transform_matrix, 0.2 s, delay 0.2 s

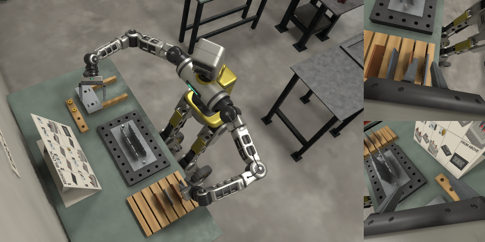R 518 -324 161, 41 65 -64, 84 -54 0, 108. L 393 331 102, -9 -62 -78, -99 14 0, 30. Base. Camera 889 640 1658, -39 -33 -86, -78 61 12
right matrix: 0.344 0.842 0.414 0.518 0.541 -0.539 0.646 -0.324 0.767 0.002 -0.641 0.161; gripper: 0.108
left matrix: -0.109 -0.990 -0.086 0.393 -0.768 0.139 -0.625 0.331 0.631 -0.002 -0.776 0.102; gripper: 0.030
base: 0.000 0.000 0.000

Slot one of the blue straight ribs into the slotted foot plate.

right matrix: 0.344 0.842 0.416 0.518 0.540 -0.540 0.646 -0.326 0.768 0.002 -0.640 0.160
left matrix: -0.108 -0.990 -0.088 0.394 -0.769 0.139 -0.623 0.330 0.630 0.000 -0.777 0.102
base: -0.001 0.000 0.032
